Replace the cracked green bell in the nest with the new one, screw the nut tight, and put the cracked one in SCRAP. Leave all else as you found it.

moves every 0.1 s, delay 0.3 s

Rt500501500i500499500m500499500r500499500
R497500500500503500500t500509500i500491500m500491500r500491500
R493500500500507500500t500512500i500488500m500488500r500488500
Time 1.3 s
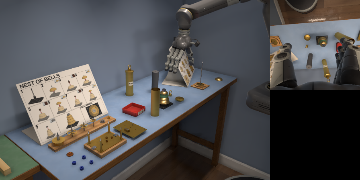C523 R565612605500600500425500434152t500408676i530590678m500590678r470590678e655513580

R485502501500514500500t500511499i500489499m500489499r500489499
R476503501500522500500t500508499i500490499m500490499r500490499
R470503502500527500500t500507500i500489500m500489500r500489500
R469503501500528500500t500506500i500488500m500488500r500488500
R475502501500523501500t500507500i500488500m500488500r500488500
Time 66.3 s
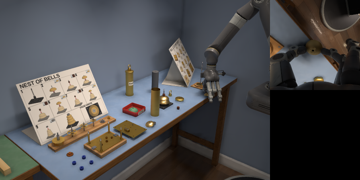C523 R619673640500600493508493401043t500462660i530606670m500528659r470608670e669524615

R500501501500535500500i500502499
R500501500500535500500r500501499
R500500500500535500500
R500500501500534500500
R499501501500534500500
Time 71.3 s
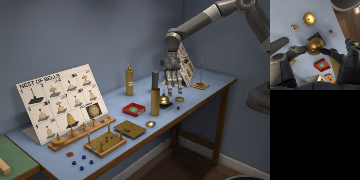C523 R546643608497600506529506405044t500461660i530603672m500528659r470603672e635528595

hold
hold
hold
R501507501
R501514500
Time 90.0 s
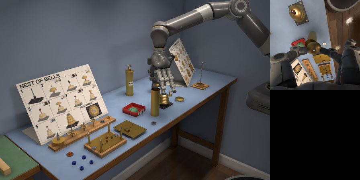C523 R531629579500600499548500412036t500466658i530606671m500526661r470601673e626532588

R516529540
R511537530
R507532520
R505520512501500500500
R504508506
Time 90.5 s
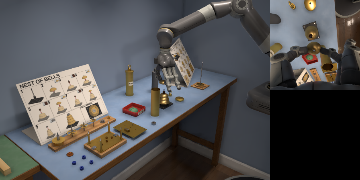C523 R540641603500600499548499412036t500466658i530606671m500526661r470601673e631533598

hold
hold
hold
R500507499
R500513499
R500513500
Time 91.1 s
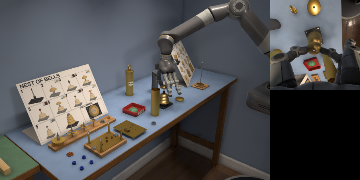C523 R542646606500600500548500412036t500466658i530606671m500526661r470601673e630534600

R501510500t500503499m500494497r500499500
R501507500
R500506500
hold
hold
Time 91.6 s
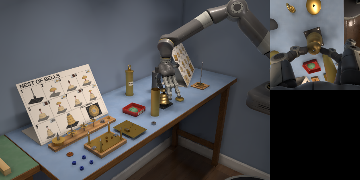C523 R542652606500600500548500412036t500466658i530606671m500525661r470600674e629536601

hold
hold
R500503500
R500507500t500502499i500503498m500495498
Rt500501500i500501499m500498500
Rt500499500i500501500m500501500
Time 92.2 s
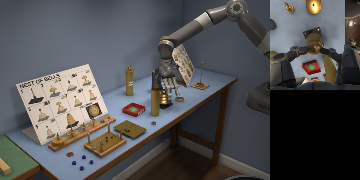C523 R542653606500600500548500412036t500466658i530606671m500525660r470600674e628537601

Rt500498500m500502500
Rt500496500i500502499m500504500
Rt500495501i500501500m500505500
Rt500493506i500509494m500510503r500512493
Rt500497503i500509493r500518489
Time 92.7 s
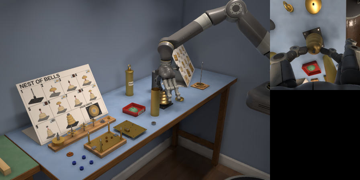C523 R542655606500600500548500412038t500465658i530606671m500527661r470600674e628537602

Ri500506495r500519488
Rt500501500i500511491r500512491
R500499500t500501500i500510492r500507494
R500492500r500503497
R500482500i500503497
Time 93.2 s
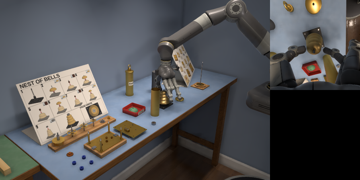C523 R542655606500600500548500412054t500460662i530615665m500537664r470619662e628537602

R500472499
R499466495t500504497m500496497
R495469482t500505496i500501499m500495496
R490473469m500495497
R486474459m500496499r500504496
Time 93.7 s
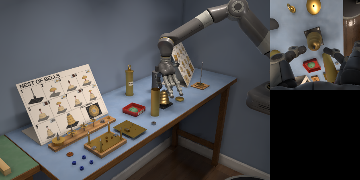C523 R541645605500600500548500412053t500461662i530624658m500537663r470620661e631533599

R485474454m500495500
R484482450t500502500
R483492448t500498502m500499500
R483499446t500503500i500497503m500495499r500503498
R483504447t500502500i500501500m500499500r500505496
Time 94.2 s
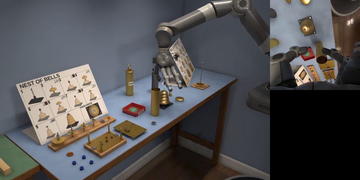C523 R534630582500600500548500412040t500466657i530624657m500529660r470620661e628531589

R484514450t500505499i500497503m500496499r500503498
R486526457500500501500i500501499m500501501r500503497
R490540469t500503500
R494550481
R497554491m500501500
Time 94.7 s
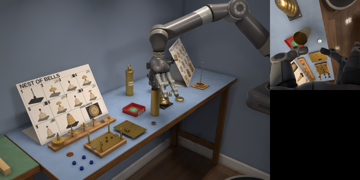C523 R525635554501600501548500412033t500469658i530623659m500526660r470623659e616538578

R499551496
R500538498i500503497
R500524499
R501512500
hold
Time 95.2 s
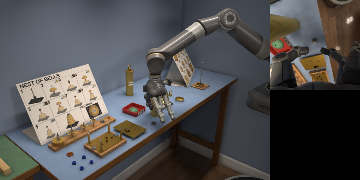C523 R523660548501600501547500412034t500470658i530623659m500527660r470625657e607549576

hold
hold
R499511501
R500521501
R500524500
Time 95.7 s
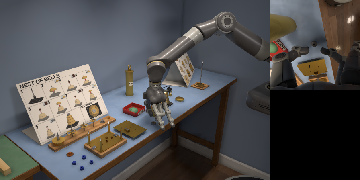C523 R523665548500600500548500412034t500470658i530623659m500527660r470625657e606550576

R500519500
R500510501
R501503501
hold
R500500500t500504500i500502498m500496500
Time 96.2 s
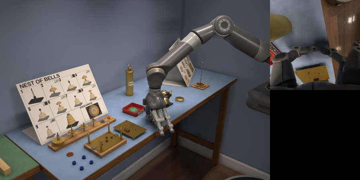C523 R523675548500600500548500412034t500470658i530623659m500527660r470625657e603555576

Rt500505500m500495500
Rm500495500
Rt500504500m500495500
Rm500495500
Rt500503500m500495500
